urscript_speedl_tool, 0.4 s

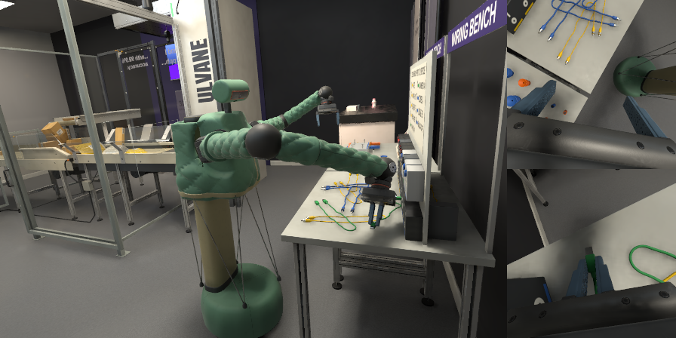R 391 478 956, -35 82 -46, -79 0 61, 14. L 457 207 1831, -5 91 -42, -99 0 11, 110. Base. Camera 1374, -2 24 97, 100 10 0

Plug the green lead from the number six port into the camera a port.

speedl(in_tool([-0.012, 0.034, -0.139, 0.58, 0.00, -0.81]), a=5) # right
rq_move(255) # right
speedl(in_tool([0.000, 0.001, -0.001, 0.00, 0.00, 0.00]), a=5) # left
rq_move(0) # left
set_base([0.000, 0.000, 0.000])
